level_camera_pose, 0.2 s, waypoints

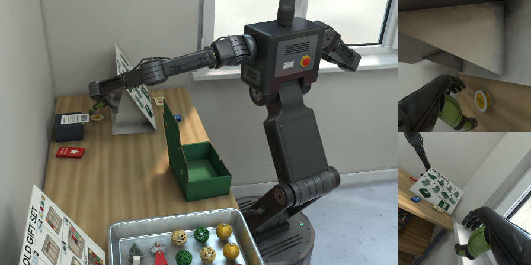R 263 799 2080, -57 82 0, -82 -57 0, 46, tips 15 16 125, 21 77 125, 4 77 125, -13 78 122, -27 80 109. L -433 931 1779, -53 79 31, -46 4 -89, 74, tips 15 -2 124, 21 -91 125, 4 -92 125, -12 -92 122, -27 -92 108. Base. Camera 1791, 1 51 86, 100 -2 0
R566700770443582500418443500046t500500500i500500500m500500500r500500500l500500500 L392733695447579531454504411074t500500500i500500500m500500500r500500500l500500500 B500500500

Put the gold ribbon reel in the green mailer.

Ri501500500r500501500l499501500 L392737695447578532455505411074m500499500l500498500
